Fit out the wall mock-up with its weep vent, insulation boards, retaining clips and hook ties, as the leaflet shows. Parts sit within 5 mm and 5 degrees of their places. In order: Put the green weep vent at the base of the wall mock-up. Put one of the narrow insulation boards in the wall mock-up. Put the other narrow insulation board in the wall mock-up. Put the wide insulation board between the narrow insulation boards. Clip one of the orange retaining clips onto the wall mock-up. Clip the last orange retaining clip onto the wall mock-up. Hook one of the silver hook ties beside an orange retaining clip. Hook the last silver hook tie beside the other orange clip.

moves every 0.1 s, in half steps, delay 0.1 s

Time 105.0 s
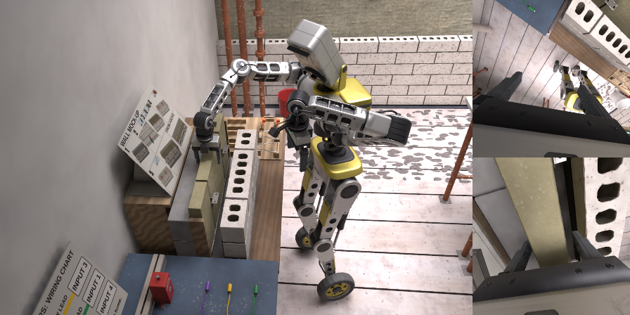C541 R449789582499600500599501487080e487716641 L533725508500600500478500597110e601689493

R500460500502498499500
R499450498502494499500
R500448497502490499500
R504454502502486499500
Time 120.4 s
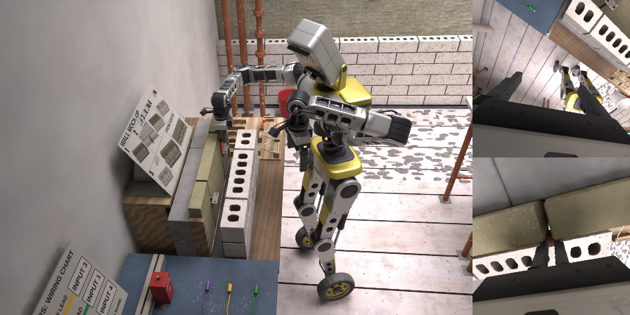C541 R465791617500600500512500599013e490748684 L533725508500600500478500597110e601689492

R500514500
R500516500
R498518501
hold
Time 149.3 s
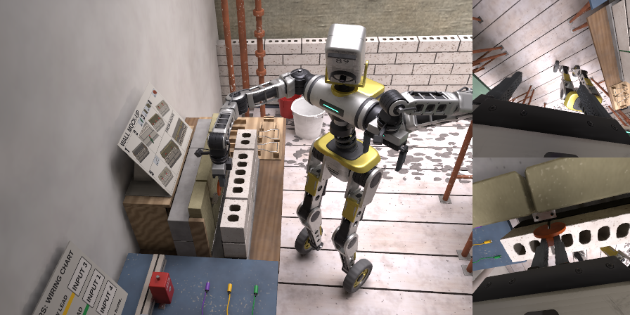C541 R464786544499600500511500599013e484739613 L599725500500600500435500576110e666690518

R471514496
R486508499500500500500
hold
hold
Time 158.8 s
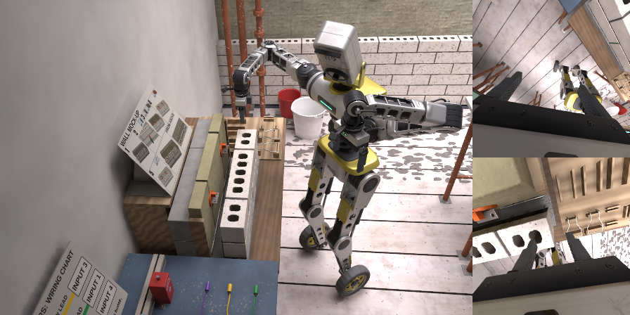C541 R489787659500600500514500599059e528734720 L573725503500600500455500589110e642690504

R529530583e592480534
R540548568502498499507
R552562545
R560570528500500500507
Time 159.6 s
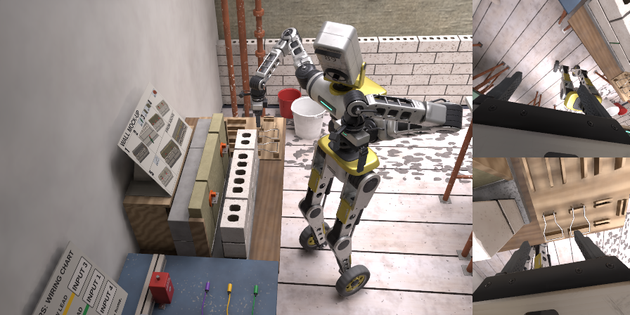C541 R508813677500600500512500599087e551727726 L573725503500600500455500589110e642690504

R544590494
R539592493
R535584489
R528572487
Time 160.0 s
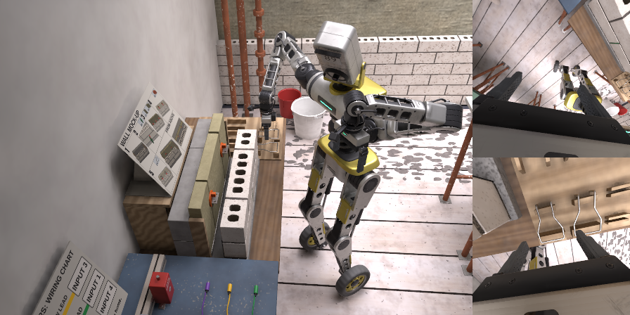C541 R518835675500600500512500599094e540731724 L573725503500600500455500589110e642690504

R519554489
R511534491500500500505
R503516495
R502504499501500502497
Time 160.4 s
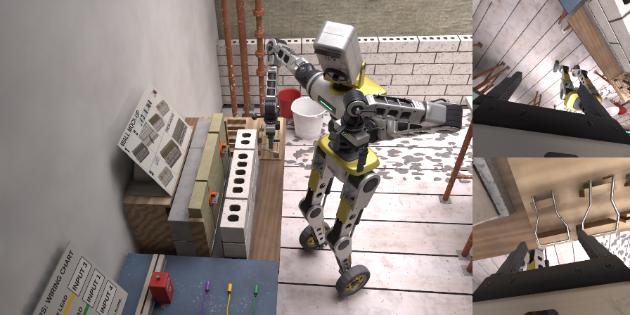C541 R521843673500600500512500599099e533735722 L573725503500600500455500589110e642690504

R500500500
R500500500500500500500
hold
hold
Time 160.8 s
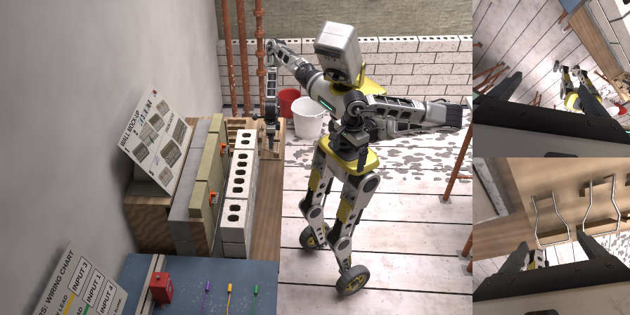C541 R521843673500600500512500599096e532736722 L573725503500600500455500589110e642690504

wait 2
R498504501500500500503
R498510501
R498514501500500500496
R497518503500500500494
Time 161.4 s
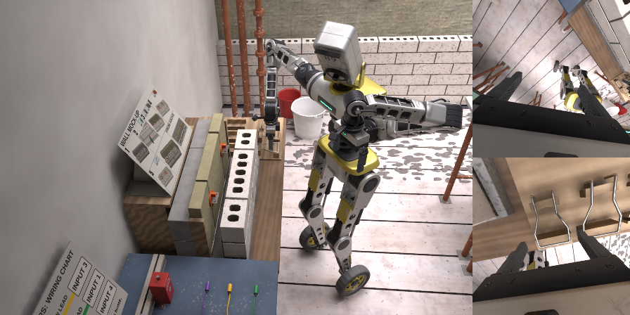C541 R521845674500600500512500599093e531737721 L573725503500600500455500589110e642690504

R498524501
R500526500
R500524500
R500520500500500500497
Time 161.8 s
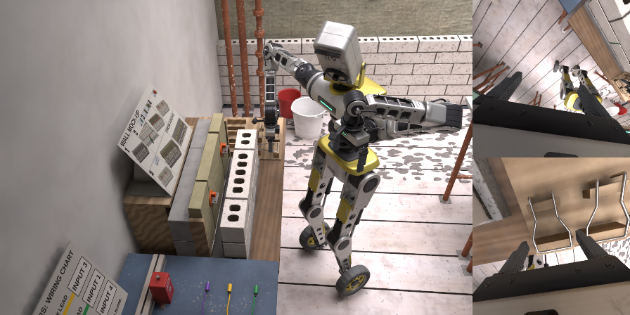C541 R520850674500600500512500599093e528739720 L573725503500600500455500589110e642690504

R500514500
R500510500
hold
hold
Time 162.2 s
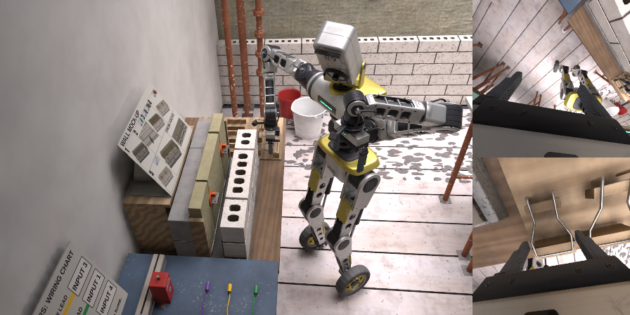C541 R520853674500600500512500599090e525741718 L573725503500600500455500589110e642690504

hold
R500502500
R500506500
R500506500
R501504502
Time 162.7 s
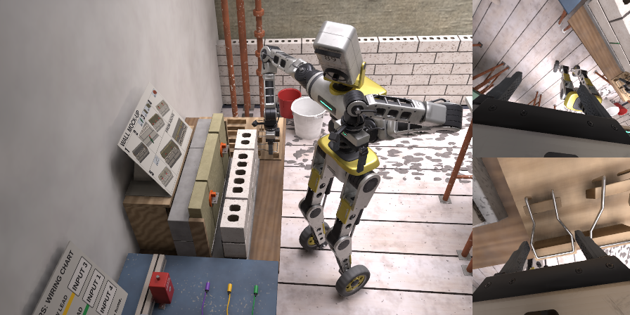C541 R520854674500600500512500599090e525742718 L573725503500600500455500589110e642690504

hold
hold
R499500498500500500492
hold
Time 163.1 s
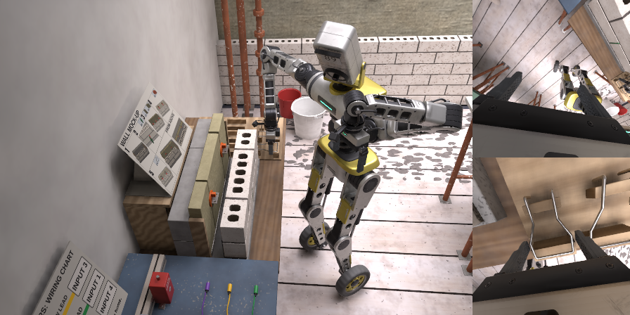C541 R521854674500600500512500599090e525742718 L573725503500600500455500589110e642690504

R498500501500500500492
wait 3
R500500500500500500492
hold
hold
R502484499
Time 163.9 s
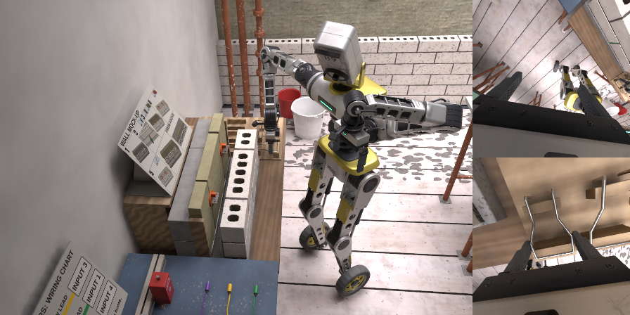C541 R520854674500600500512500599080e525742718 L573725503500600500455500589110e642690504

R502466499
R499446498
R497430500
R491418505
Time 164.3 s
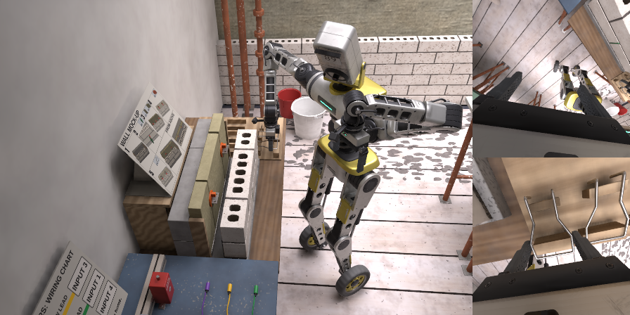C541 R520845674500600500512500599080e533735722 L573725503500600500455500589110e642690504

R484412509e572458523
R475414514
R465418514
R461420512
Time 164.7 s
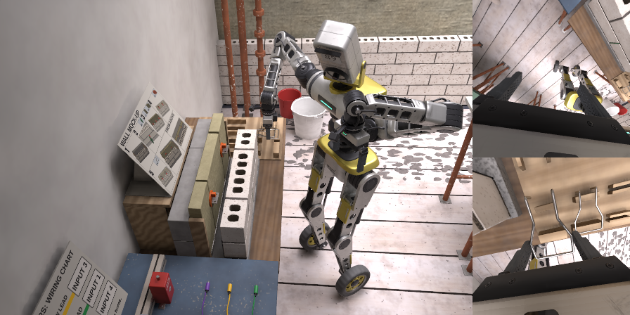C541 R517828676500600500512500599080e544728725 L573725503500600500455500589110e642689504

R457418508
R453418503e521502503
R450420500500502500500
R446424499
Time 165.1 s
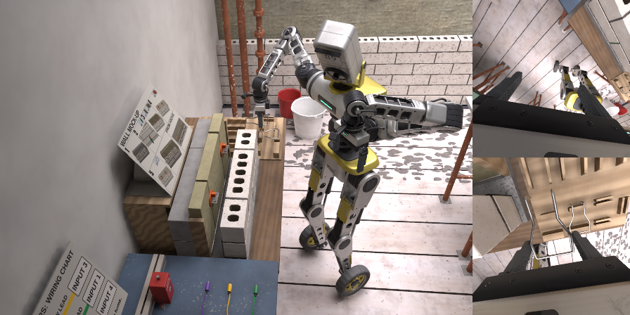C541 R508810677500600500512500599080e552726726 L573725503500600500455500589110e642689504

R444426493
R445428484
R450432472
R467452446
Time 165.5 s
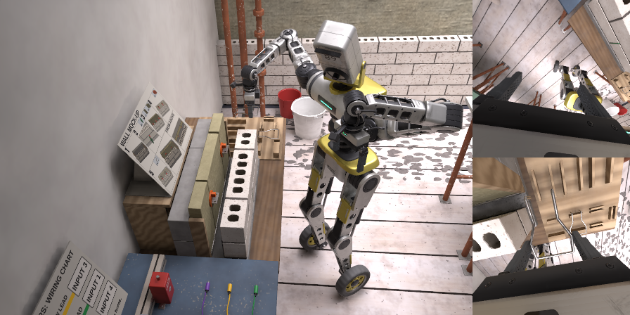C541 R495792675500600500513500599080e544729725 L573725503500600500455500589110e642689504

R482472421
R490484408
R492490407
R493494406
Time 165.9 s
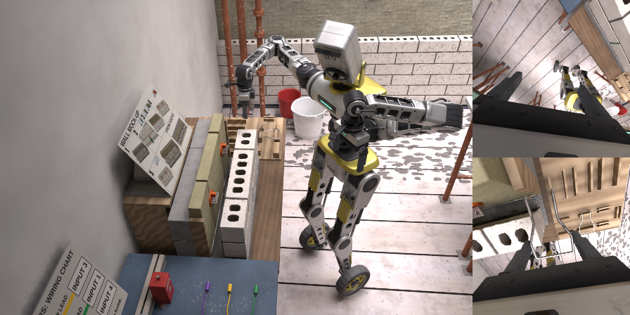C541 R491785658500600500513500599080e525734718 L573725503500600500455500589110e642689504

R492496404
R491498406
R489498407
R489500407e430516423
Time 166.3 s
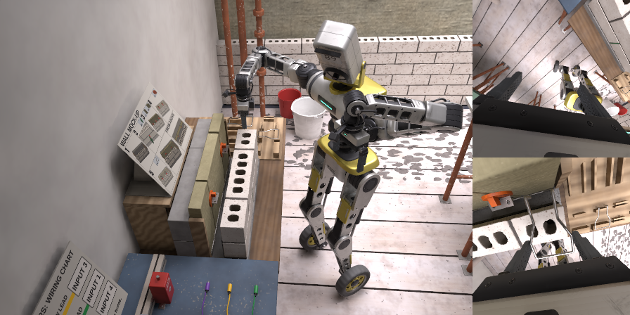C541 R490785639500600500513500599080e510739707 L573725503500600500455500589110e642689504

R486500407
R486500407
R489500407
R490500408
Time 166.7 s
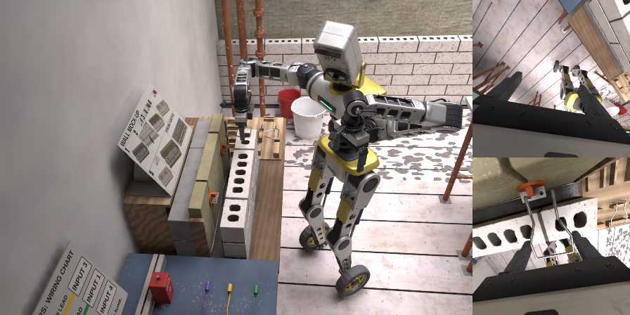C541 R487785619500600500513500599080e496743689 L573725503500600500455500589110e642690504

R490500408
R489500407
R488500405
R491498406
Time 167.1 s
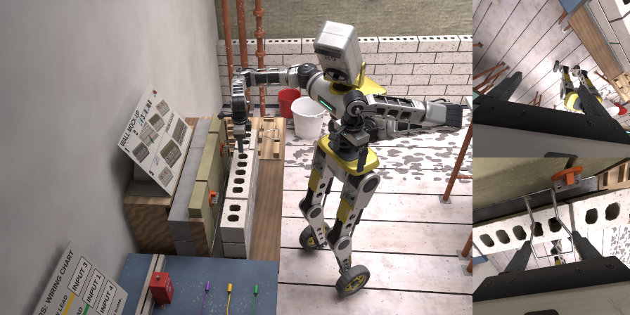C541 R485785598500600500513499599080e489744668 L573725503500600500455500589110e642690504

R489500407
R487502408
R489502407
R486500407
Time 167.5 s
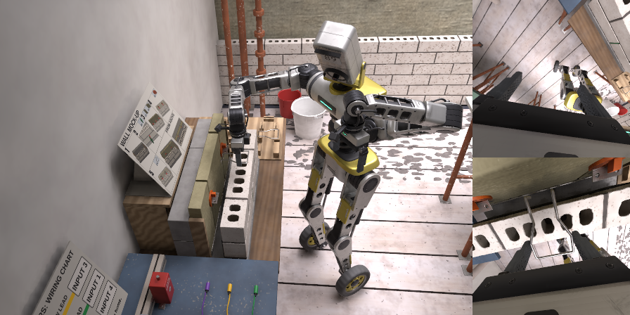C541 R483785575500600501513499599080e488743642 L573725503500600500455500589110e642690504

R485502408
R483508409
R483516412
R484520419
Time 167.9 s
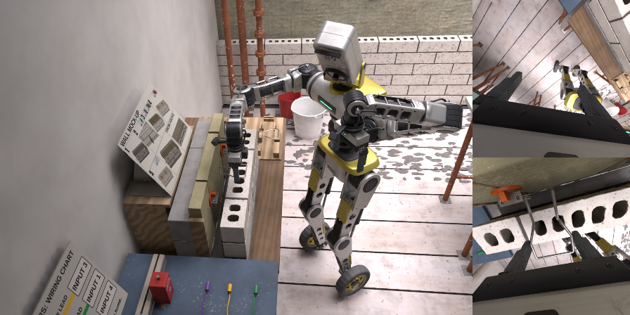C541 R480786557501600501513499599080e492741627 L573725503500600500455500589110e642690504

R486522431
R487516451
R488510468
R493504485
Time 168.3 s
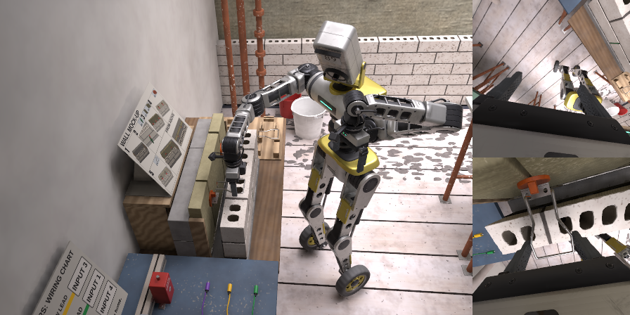C541 R478790541500600500513500599080e502740608 L573725503500600500455500589110e642690504

hold
hold
hold
hold
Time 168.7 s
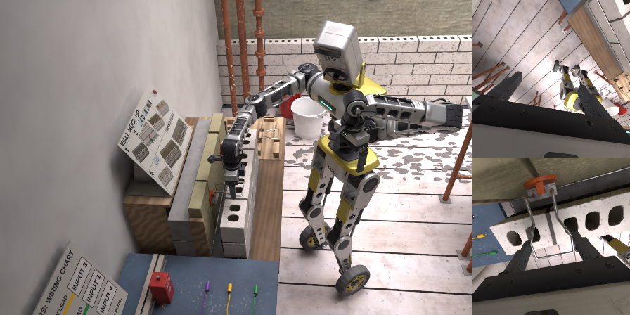C541 R477791540500600500513500599080e502740607 L573725503500600500455500589110e642690504

R498504501
R497506503500498500500
R494510502
R494512502
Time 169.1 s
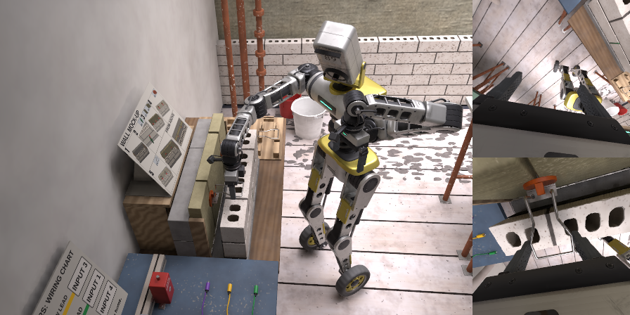C541 R476791540500600500512500599080e502740607 L573725503500600500455500589110e642690504

R496514501
R494516502500498500500
R497516503
R498514501
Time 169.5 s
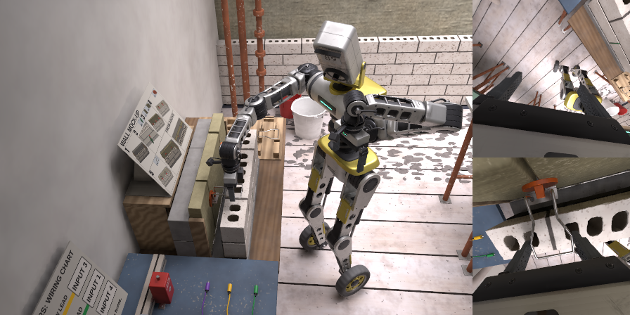C541 R475795541500600500511500599080e503742607 L573725503500600500455500589110e642690504

R500510500
R500506500
hold
hold
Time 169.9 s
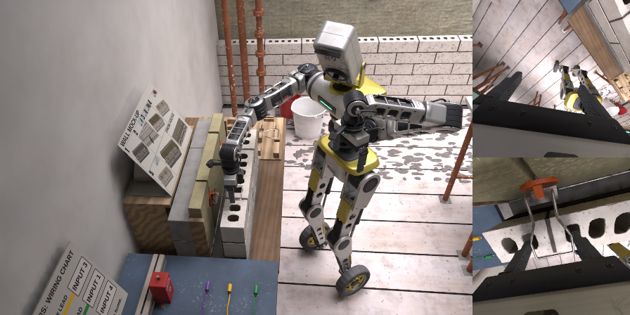C541 R475797541500600500511500599080e502743608 L573725503500600500455500589110e642690504

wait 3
R500500500
R503502500
R503506500
R500510500
R500512500
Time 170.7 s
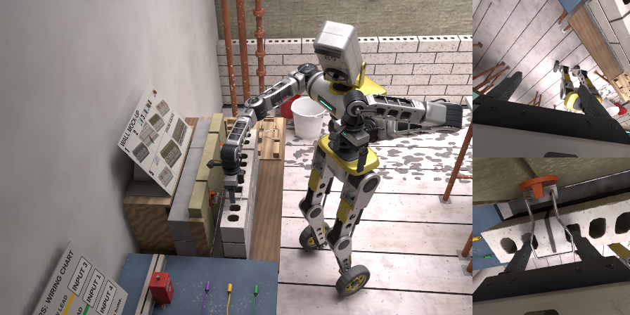C541 R476798541500600500511500599080e502743608 L573725503500600500455500589110e642690504

R499514498
R497516500
R497514500
R494514500
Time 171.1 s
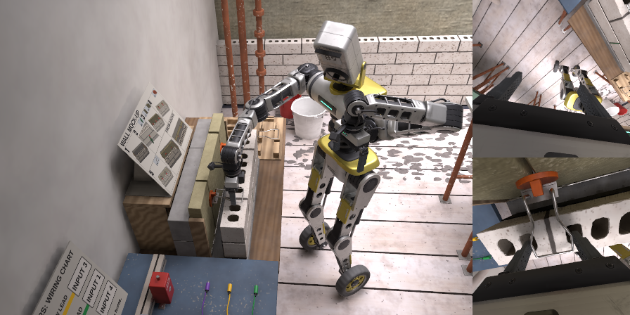C541 R476800540500600500511500599080e503745607 L573725503500600500455500589110e642690504

R494514500
R500514500
R500512500
R500510500
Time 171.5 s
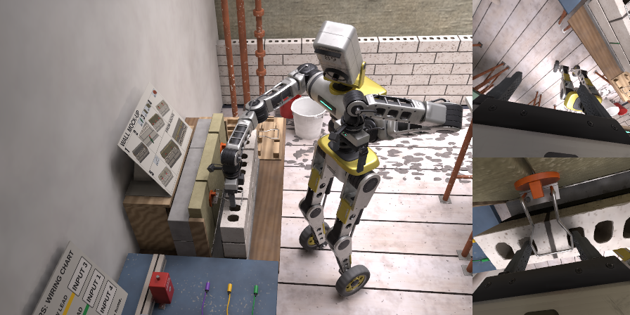C541 R475802540500600500511500599080e503745607 L573725503500600500455500589110e642690504

R500512500
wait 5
R501512502
R501510502
R501506502
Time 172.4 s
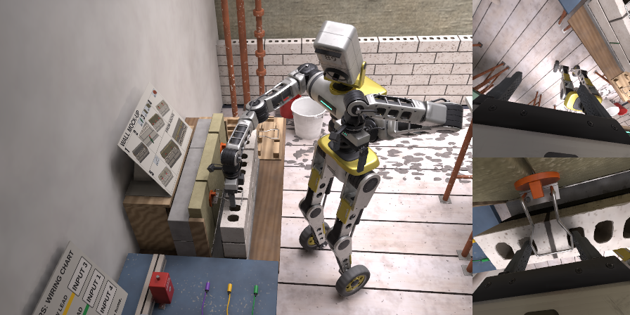C541 R475802540500600500511500599080e503745607 L573725503500600500455500589110e642690504

R501504502
R504500502
R504498502
R504496499
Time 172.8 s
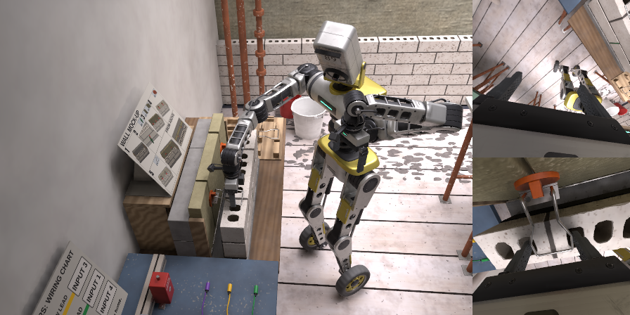C541 R476802541500600500511500599080e503746608 L573725503500600500455500589110e642690504

R506496498
R509498498
hold
R503500500
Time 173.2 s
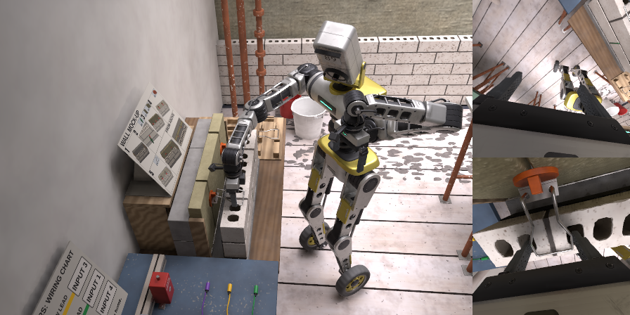C541 R477802540500600500511500599080e502746608 L573725503500600500455500589110e642690504

hold
hold
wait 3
R499500498
R499502498
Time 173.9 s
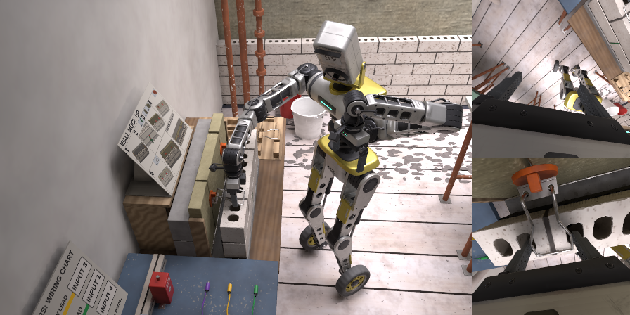C541 R477802540500600500511500599080e503746608 L573725503500600500455500589110e642690504

R499504498
R500504500
R500504500
R498506501
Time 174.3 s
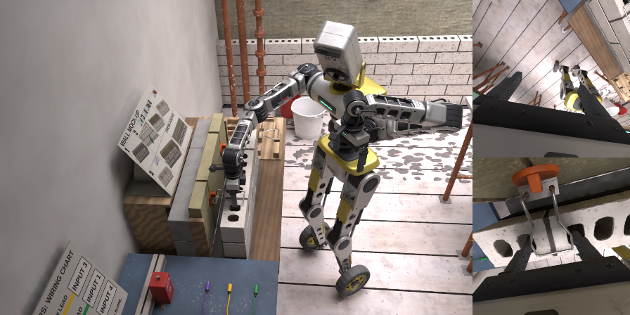C541 R477802540500600500511500599080e503746608 L573725503500600500455500589110e642690504

R497506500
R496506501
R496506501
R496506501
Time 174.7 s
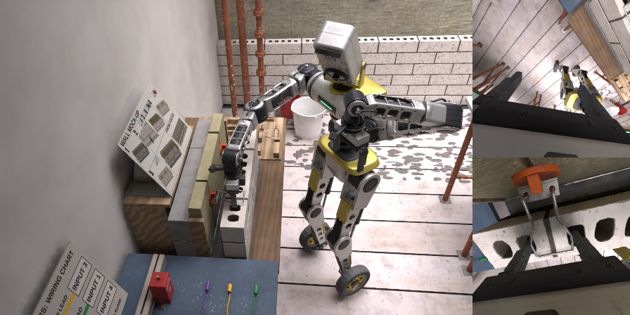C541 R477803540500600500511500599080e503746607 L573725503500600500455500589110e642690504

R496506501
R497506500
R497506500
hold
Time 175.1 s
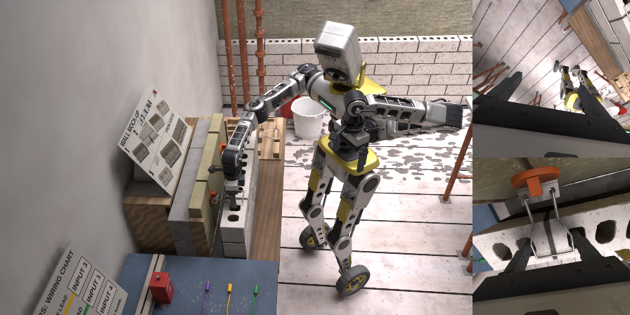C541 R476804540500600500511500599080e503746607 L573725503500600500455500589110e642690504

hold
hold
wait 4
R498504501500500500514
R498504501500500500508
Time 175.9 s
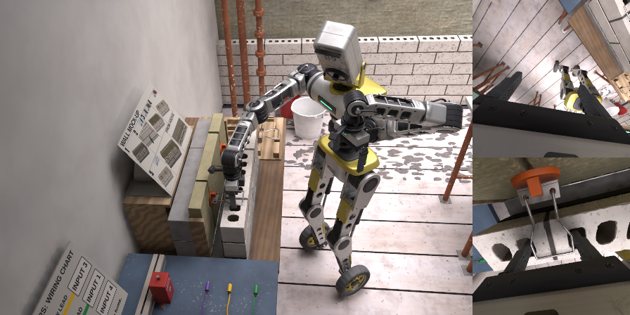C541 R476804540500600500511500599080e503747607 L573725503500600500455500589110e642690504

R500502500
hold
hold
hold
